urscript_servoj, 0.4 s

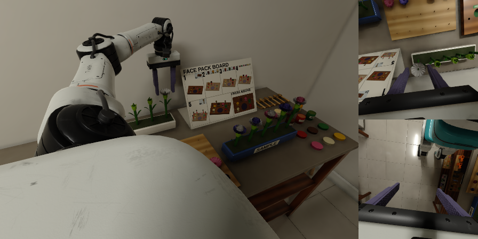R joints 99 42 -62 119 -65 115 -95, 331 -169 373, 0 0 -100, 0 100 0, 128. L joints 54 89 -49 51 -94 94 -129, 293 755 207, 0 0 -100, -100 0 0, 62. Torso joints 403. Base. Head 69 39. Camera 101 80 603, 28 72 -63, 93 -36 0
servoj([1.7332, 0.7300, -1.0856, 2.0789, -1.1426, 2.0104, -1.6649]) # right
rq_move(0) # right
servoj([0.9453, 1.5554, -0.8487, 0.8825, -1.6422, 1.6420, -2.2506]) # left
rq_move(131) # left
set_torso([0.403])
set_base([0.000, 0.000, 0.0000])
set_head([1.2013, 0.6803])

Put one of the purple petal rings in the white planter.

servoj([0.9462, 1.5543, -0.8479, 0.8806, -1.6440, 1.6424, -2.2519]) # left
rq_move(136) # left
